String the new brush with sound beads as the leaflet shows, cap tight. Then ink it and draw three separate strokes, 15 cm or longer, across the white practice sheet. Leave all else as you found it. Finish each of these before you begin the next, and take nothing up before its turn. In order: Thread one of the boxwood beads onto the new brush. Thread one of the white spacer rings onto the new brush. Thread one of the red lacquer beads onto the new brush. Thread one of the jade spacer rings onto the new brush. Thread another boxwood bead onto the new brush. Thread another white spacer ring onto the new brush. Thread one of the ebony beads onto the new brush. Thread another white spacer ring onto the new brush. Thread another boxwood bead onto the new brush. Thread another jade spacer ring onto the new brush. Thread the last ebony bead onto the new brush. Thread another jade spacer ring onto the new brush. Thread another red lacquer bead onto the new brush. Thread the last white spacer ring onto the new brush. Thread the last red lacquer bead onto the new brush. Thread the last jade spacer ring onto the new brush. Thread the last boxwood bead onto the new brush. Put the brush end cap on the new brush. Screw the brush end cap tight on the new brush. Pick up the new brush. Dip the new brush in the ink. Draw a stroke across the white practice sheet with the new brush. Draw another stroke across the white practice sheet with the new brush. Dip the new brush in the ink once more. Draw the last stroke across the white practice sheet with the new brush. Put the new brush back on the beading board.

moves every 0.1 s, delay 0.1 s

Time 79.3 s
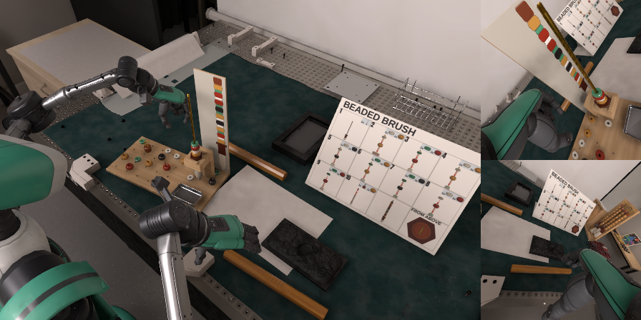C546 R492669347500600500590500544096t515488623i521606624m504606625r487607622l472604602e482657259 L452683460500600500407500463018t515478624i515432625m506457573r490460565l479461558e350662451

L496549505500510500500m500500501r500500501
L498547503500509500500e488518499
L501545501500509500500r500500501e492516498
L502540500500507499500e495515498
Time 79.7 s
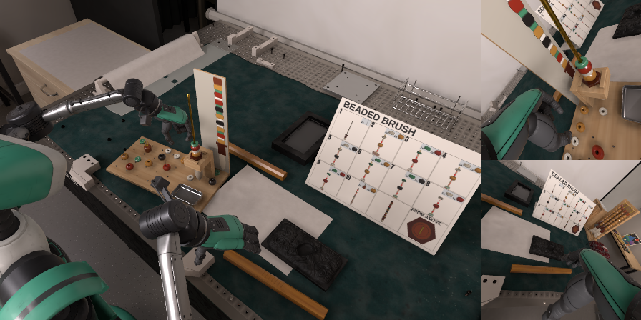C546 R492669347500600500590500544096t515488623i521606624m504606625r487607622l472604602e482656259 L452702461500600500403500476022t515479625i515427625m506457574r490460566l479461560e346670451

L501534499e496513498
L500525500
L500518500
L500511501
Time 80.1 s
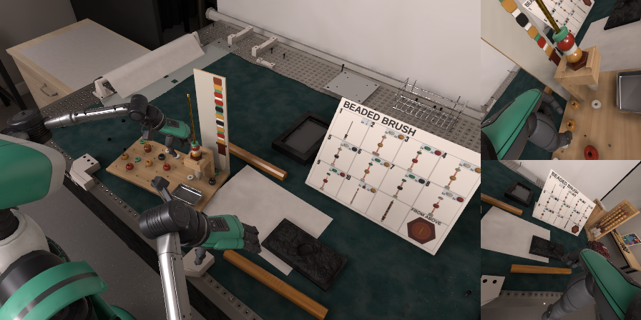C546 R492669347500600500590500544096t515488623i521606624m504606625r487607622l472604602e482656259 L452711461500600500403500477022t515479625i515427625m506457574r490460566l479461560e344674450

L500504500
L500500500
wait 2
L500505500
L500511501
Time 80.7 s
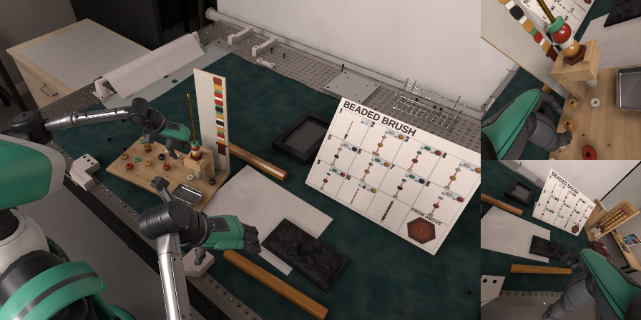C546 R492669347500600500590500544096t515488623i521606624m504606625r487607622l472604602e482656259 L452713461501600500403501477022t515479625i515427625m506457574r490460566l479461560e344675450

L500513501
L500511501
L500508500
L500506500
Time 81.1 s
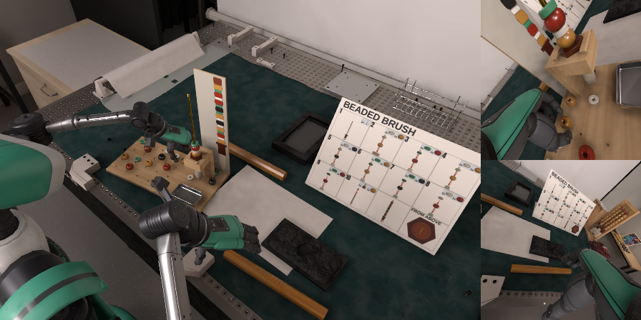C546 R492669347500600500590500544096t515488623i521606624m504606625r487607622l472604602e482656259 L452718462500600500403500477022t515479625i515427625m506457574r490460566l479461560e344677450

hold
hold
hold
Lt500494500i500504500
hold
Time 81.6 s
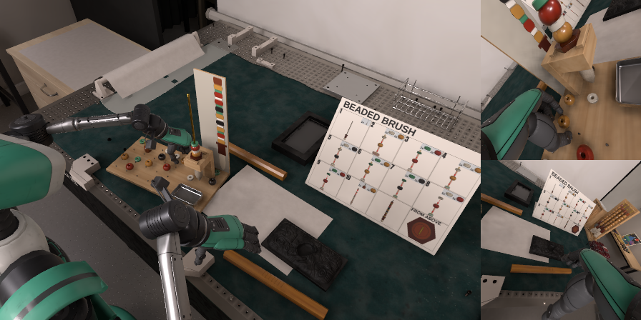C546 R492669347500600500590500544096t515488623i521606624m504606625r487607622l472604602e482656259 L452719462500600500403500477022t515479625i515427625m506457574r490460566l479461560e344677450

Lt500494500i500504500
Lt500495500i500504500
Lt500495500i500504500
Lt500495500i500504500
